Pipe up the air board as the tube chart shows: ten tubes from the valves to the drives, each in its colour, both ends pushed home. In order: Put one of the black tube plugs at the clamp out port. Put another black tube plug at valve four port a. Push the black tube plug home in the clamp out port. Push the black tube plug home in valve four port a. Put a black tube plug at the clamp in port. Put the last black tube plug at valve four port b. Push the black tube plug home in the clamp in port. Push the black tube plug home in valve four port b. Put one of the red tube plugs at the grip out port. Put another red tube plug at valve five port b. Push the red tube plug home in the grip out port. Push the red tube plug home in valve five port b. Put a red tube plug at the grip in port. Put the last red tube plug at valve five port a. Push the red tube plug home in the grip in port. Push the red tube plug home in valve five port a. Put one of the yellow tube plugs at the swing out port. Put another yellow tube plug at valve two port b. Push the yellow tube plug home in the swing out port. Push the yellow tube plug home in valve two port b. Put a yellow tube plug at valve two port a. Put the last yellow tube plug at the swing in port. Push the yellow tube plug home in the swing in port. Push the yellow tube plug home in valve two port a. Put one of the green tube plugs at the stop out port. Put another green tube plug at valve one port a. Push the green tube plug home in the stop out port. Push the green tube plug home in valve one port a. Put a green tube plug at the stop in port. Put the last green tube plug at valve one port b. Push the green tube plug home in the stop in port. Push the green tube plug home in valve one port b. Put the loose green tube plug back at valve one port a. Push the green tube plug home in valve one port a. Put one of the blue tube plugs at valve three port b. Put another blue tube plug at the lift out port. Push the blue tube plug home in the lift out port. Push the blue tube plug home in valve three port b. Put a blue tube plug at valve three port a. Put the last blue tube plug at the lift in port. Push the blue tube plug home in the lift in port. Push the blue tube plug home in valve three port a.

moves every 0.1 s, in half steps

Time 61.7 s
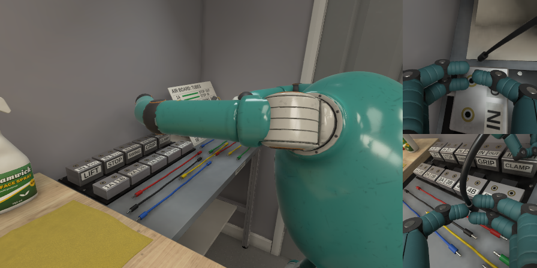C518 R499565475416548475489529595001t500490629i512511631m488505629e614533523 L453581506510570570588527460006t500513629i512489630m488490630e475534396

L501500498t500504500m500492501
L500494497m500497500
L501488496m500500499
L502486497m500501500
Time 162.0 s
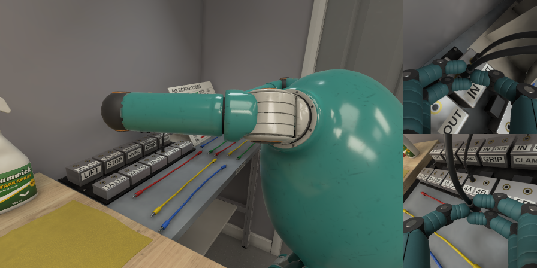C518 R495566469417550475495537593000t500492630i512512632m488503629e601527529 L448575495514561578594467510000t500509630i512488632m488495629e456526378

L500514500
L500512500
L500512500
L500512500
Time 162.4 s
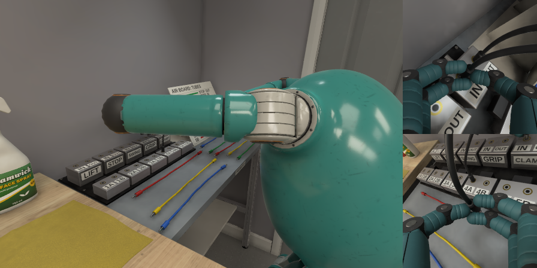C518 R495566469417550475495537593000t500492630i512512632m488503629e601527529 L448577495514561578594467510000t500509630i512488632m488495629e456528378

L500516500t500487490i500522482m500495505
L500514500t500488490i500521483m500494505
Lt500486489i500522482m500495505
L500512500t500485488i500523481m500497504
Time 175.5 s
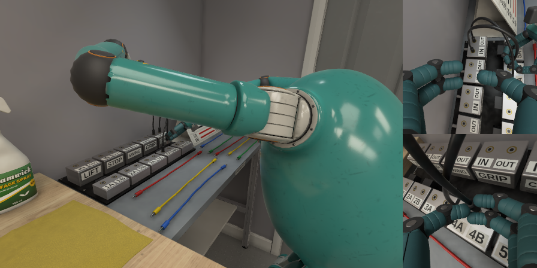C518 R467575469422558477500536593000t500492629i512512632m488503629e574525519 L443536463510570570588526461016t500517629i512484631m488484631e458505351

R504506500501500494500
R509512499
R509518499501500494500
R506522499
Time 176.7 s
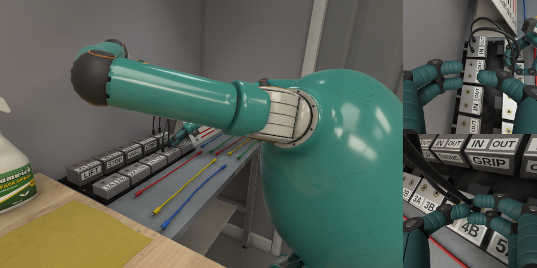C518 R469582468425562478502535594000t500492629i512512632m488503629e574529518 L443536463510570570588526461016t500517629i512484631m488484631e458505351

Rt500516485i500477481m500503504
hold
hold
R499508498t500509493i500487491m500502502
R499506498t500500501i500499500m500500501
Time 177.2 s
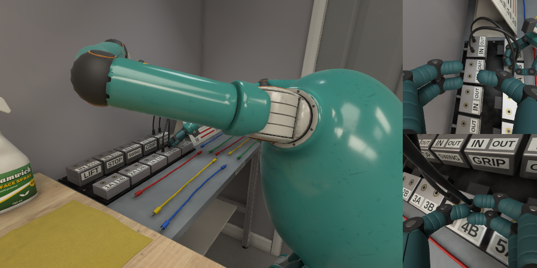C518 R469582468425562478501535594000t500492629i512512632m488503629e574529518 L443536463510570570588526461016t500517629i512484631m488484631e458505351

R500504500502498499500t500498500i500501500m500502500
R500502500506494499500t500497500i500503500m500503500
R499498503521484499500t500496500i500504500m500505500e485458495 L499500498
R500494504535472499500t500492501i500507500m500510501
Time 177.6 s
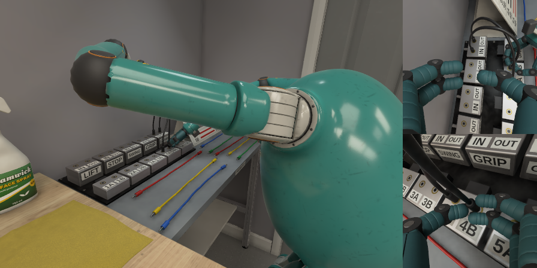C518 R469582469426564478496529596004t500489629i512515632m488506628e573525518 L443536463510570570588526461016t500517629i512484631m488484631e458505351

R499492506545462500500t500493500i500505499m500510501
R498492504549456503500t500496500i500500499m500510502
R497496499550454504500i500497499m500508502
R496498500547456508500m500503501
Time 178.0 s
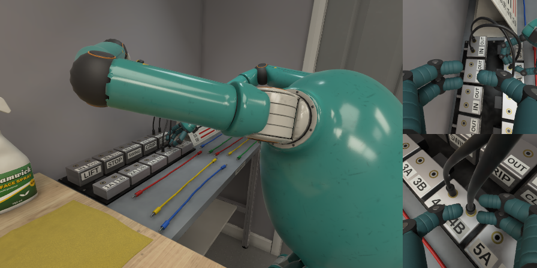C518 R468581469431570479466494594017t500483630i512518631m488517630e568511514 L443536463510570570588527461016t500517629i512484631m488484631e458505351

R497498499538464507500m500500501
R499500498526474507500t500505500i500496500m500496500
R499500498514486503500i500495500m500495500
Ri500495500m500495500
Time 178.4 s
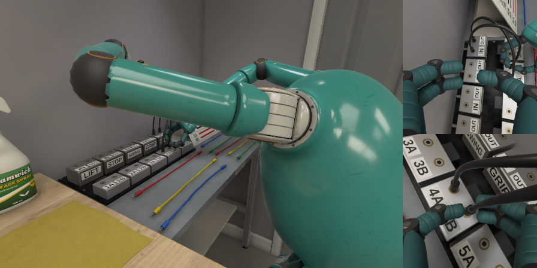C518 R468581469432570480449474582011t500486630i512514631m488515631e566506511 L443536463510570570588526461016t500517629i512484631m488484631e458506351

R500500500500500500500t500503500i500495500m500495500
Rt500503500i500495500m500495500
Rt500498500i500495500m500495500
R500500500500500500500i500495499m500500499
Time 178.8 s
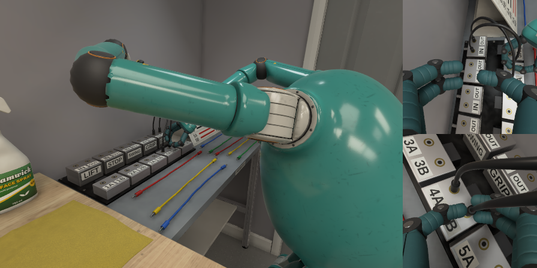C518 R468580469432570480449474582005t500487630i512509631m488511632e566506511 L443536463510570570588527461016t500517629i512484631m488484631e458505351

Ri500494499
hold
Ri500495500
Rt500501499i500497499
Rt500508495i500494496m500494497
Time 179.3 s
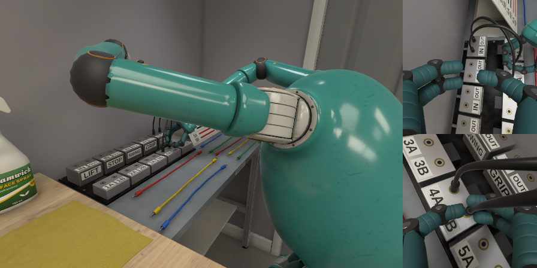C518 R468580469432570480449474582005t500486629i512504631m488511630e566506511 L443536463510570570588526461016t500517629i512484631m488484631e458506351

Rt500515491i500489492m500488494
Rt500519487i500486489m500485491
Rm500484491
Rt500519487i500489493m500483491
hold
Rm500482490
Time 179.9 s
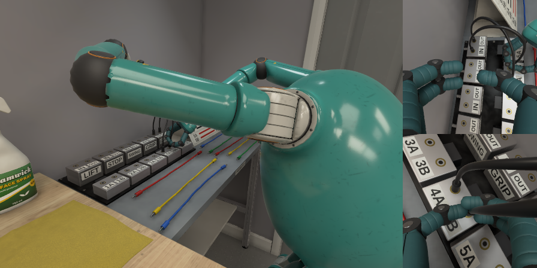C518 R468581468432571480449474582000t500489629i512498628m488512631e566506511 L443536463510570570588527461016t500517629i512484631m488484631e458506351

Rt500519486i500490493m500481490
R498506501
R498510501
R499514503
R498518504
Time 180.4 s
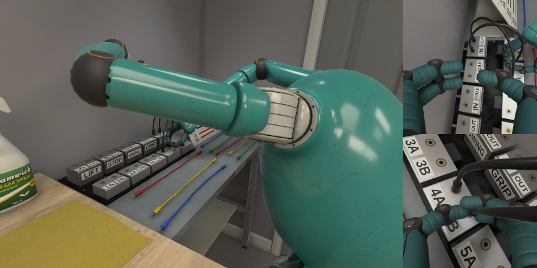C518 R468581468432570480449474582000t500491629i512497628m488513632e566506511 L443536463510570570588527461016t500517629i512484631m488484631e458505351

R498524504
R500528504
R500530504
R500532504
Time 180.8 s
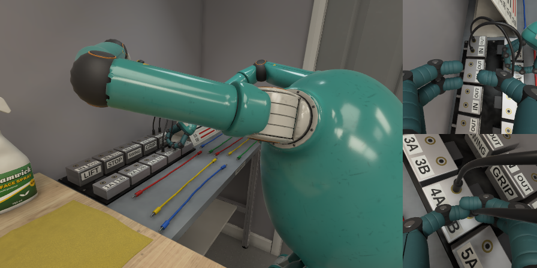C518 R468583468431570480449473582000t500491628i512496627m488513632e566508512 L443536462510570570588527461016t500517629i512484631m488484631e458506351

R500532504
R501530506
hold
hold
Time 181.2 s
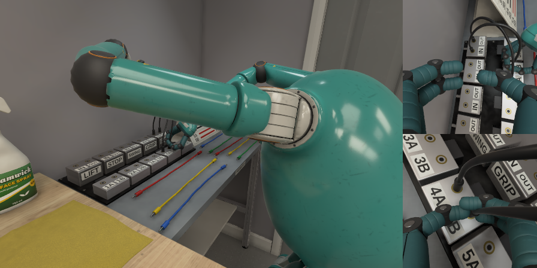C518 R468583468431570480449473581000t500492627i512496627m488514632e566510512 L443536462510570570588527461016t500517629i512484631m488484631e458506351

R501528506t500515491i500494496m500481489 L508500495494500501500
R501524506t500506497i500504500m500489494 L523498484489498505500
R501520506t500495501i500514503m500499498 L543498466479494508500
R501514506t500491503i500517504m500502499 L561498455470490509500
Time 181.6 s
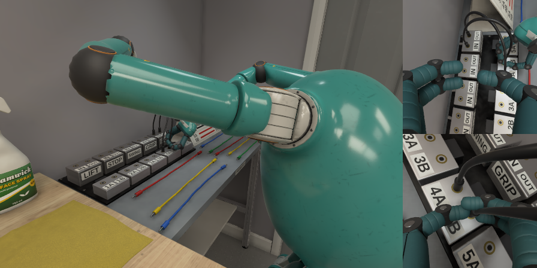C518 R468584468432570480449473581000t500491627i512499626m488514631e565510512 L448536458506576564588526460016t500517629i512484631m488484631e459503349

R501506506t500490503i500518504m500502499 L579500441462486512500
R501496509t500494502i500520506 L589504435457486515500e515456502
R502490511t500498500i500518504 L588520436453486515500e510458520
R505484508i500515503 L580542443451486516500
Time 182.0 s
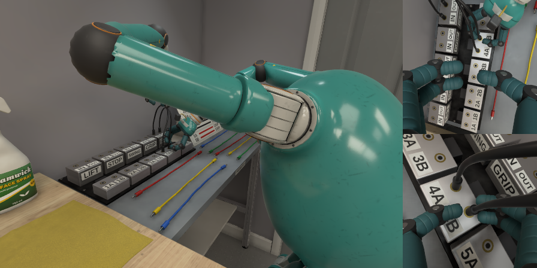C518 R468583469432571480449473582018t500483630i512518631m488517630e566508512 L466538445492592539590523462016t500517629i512484631m488484631e461494349

R512478504i500502500 L568568453451484516500
R520472506i500495499 L557588460453484515500
R535464511501502494500i500493499 L550602467452484513500
R552456515506504487500i500495499e532432502 L546608471452486513500e499518609
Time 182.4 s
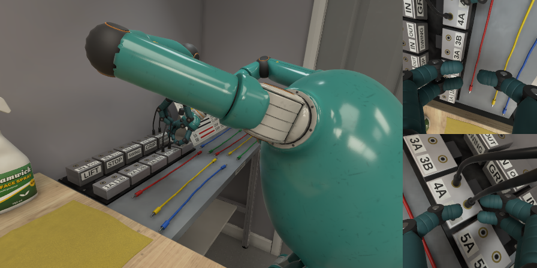C518 R473577470433571481449474582018t500482629i512519631m488517630e570503514 L479555435479598503591521465016t500517629i512484631m488484631e460494365

R568452522511508479500e539414495 L541600475459488514500
R580454526514512470500 L533584477465490512500
R591466528517516463500i500499500 L524560482475492509500
R599478530520518457500 L515540491484494505500
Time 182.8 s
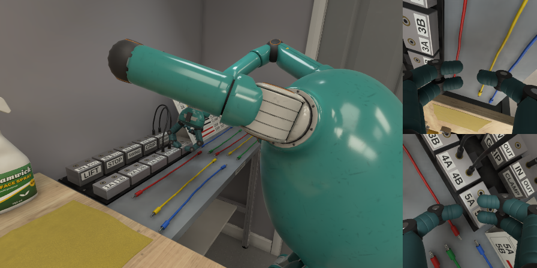C518 R490567475447584493451476584017t500482629i512517630m488517630e579485512 L486573429471593476592520467016t500517629i512484631m488484631e461499384

R607496535521518454500 L507520496
R609510536521518454500e517462485
R611520535521518454500e506470482
R611522535521520454500e499478484
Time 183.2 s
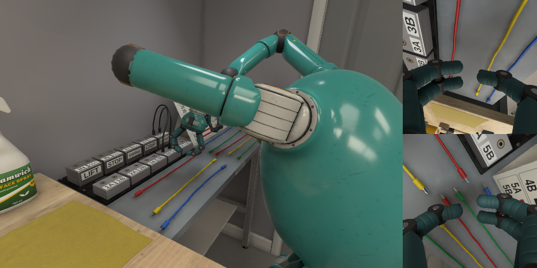C518 R514569483477597512454479586017t500483629i512516630m488516630e583477509 L487576428471592473592520468016t500517629i512484631m488484631e461501387

R609522536521520454500e493486485
R608524534521518454500e486492485
R596522530519516458500
R580518526516514464500
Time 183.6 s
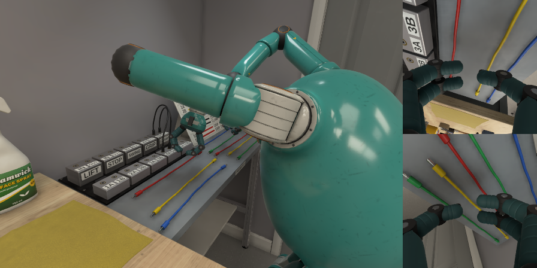C518 R535573489507597525458480589017t500483629i512516630m488516630e582474507 L487575429471592473592520468016t500517629i512484631m488484631e461501387

R558514521512510474500
R536508513508506483500
R518506506
hold
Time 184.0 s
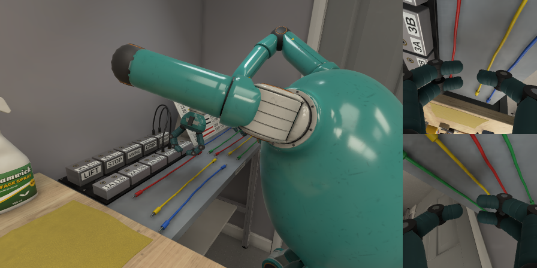C518 R547575493525592531461480590017t500483629i512516630m488517630e581475507 L487575429471592473592520468016t500517629i512484631m488484631e461501387

hold
R500500500
B499501500
B492505500
B481513501
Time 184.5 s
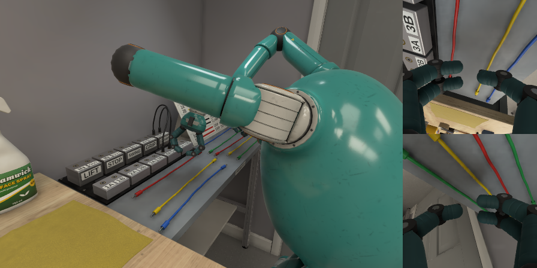C518 R547576492525592531461481590017t500483629i512516630m488517630e581475505 L487576427471592473592520467016t500517629i512484631m488484631e461501385

L503498493500500500500 B473519501
B471520501
B479515500
L499502506
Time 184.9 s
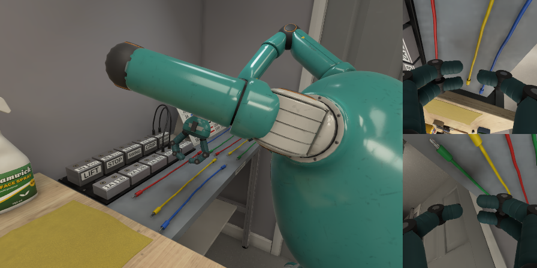C518 R550575477524592532461479590017t500483629i512516630m488516630e583475492 L490575412471592474592520468016t500517629i512484631m488484631e464501372

hold
hold
hold
hold
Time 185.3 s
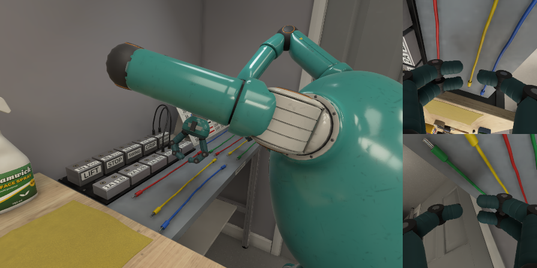C518 R550575479525592531461480590017t500483629i512516630m488516630e583475492 L490575414471592473592520468016t500517629i512484631m488484631e464501372

L501500497
hold
hold
hold
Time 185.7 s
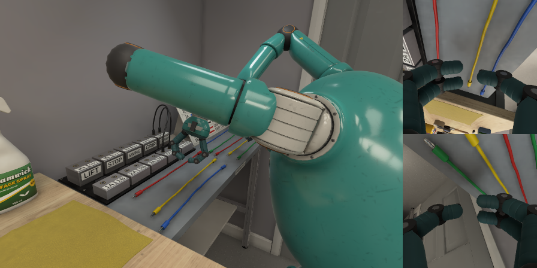C518 R549575479525592531461480590017t500483629i512516630m488516630e583475492 L490576414471592473593520468016t500517629i512484631m488484631e464501372

hold
R488502500500498500500 L496500498503494498500
R471504502502496499500 L490502495506488499500
R449506501503492498500 L482504490512478497500
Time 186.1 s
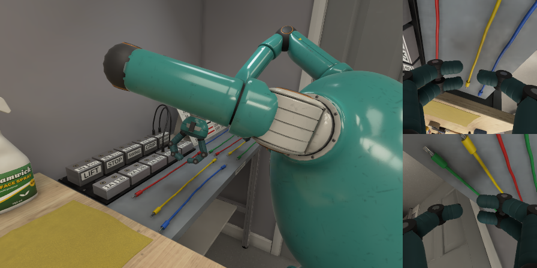C518 R545576479524591532459480589017t500483629i512516630m488516630e581476491 L488576413473593474594520474016t500517629i512484631m488484631e464501370

R429508499505488497500 L474504485517468494500
R407512501507486496500 L467504481522458494500
R393514502507484496500 L465504477525452491500
R387514504507482496500e427540454 L463504478527450490500
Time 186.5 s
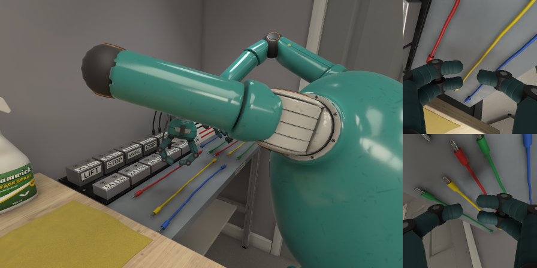C518 R525578480524589539449478583017t500483629i512516630m488516630e568483485 L482577409485598484598516509016t500517629i512484631m488484631e461502355

R388514501507480496500e431542449 L463504478526450493500
R402512502508484497500 L465506477526450493500
R418508501506486499500 L463504478528452492500
R443510503504490500500 L464508475527452490500
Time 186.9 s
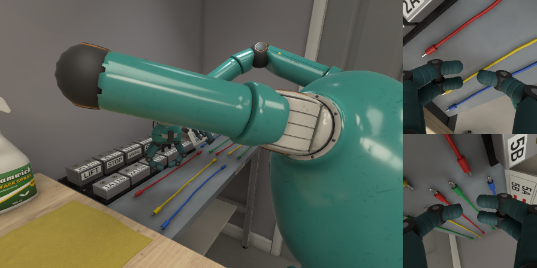C518 R505581480522587544439476576017t500483629i512516630m488516630e554492475 L474578405494600500588505546016t500517629i512484631m488484631e461503336

R462504503503494501500 L465506477525450491500
R481500500503496501500 L465506477525450491500
L465506477526452493500
R500500500 L469512480525456494500
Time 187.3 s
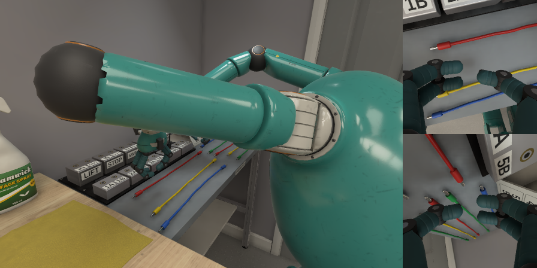C518 R502581480521586546438475574017t500483629i512516630m488516630e552495472 L467579400496598518566489575016t500517629i512484631m488484631e466503319

L475518483520462495500
L481524488514474496500
L488524491510484496500
L493522497
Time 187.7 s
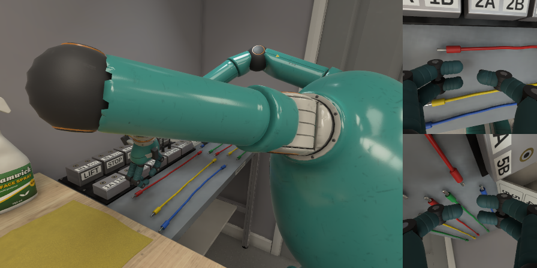C518 R502581480520586546438475574017t500483629i512516630m488516630e552495472 L463584398496596526551479584016t500517629i512484631m488484631e469504312

L497518499502496499500
L500510500
hold
hold
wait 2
